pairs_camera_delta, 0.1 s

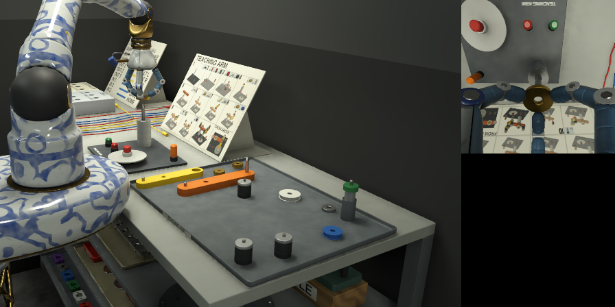R -272 -175 1521, -3 95 32, -1 -32 95, 35, tips 0 -26 132, 22 13 132, -22 13 132. Base. Camera 499, 3 -95 -32

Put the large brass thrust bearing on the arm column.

position x=+0 y=+4 z=+1 rotation rx=+0.1 ry=+0.0 rz=+0.0 grip=-15 thumb thumb_x=+0 thumb_y=+6 thumb_z=-3 index index_x=-9 index_y=-5 index_z=-5 middle middle_x=+8 middle_y=-5 middle_z=-4 | base forward=+0 left=+0 turn_left=+0.0
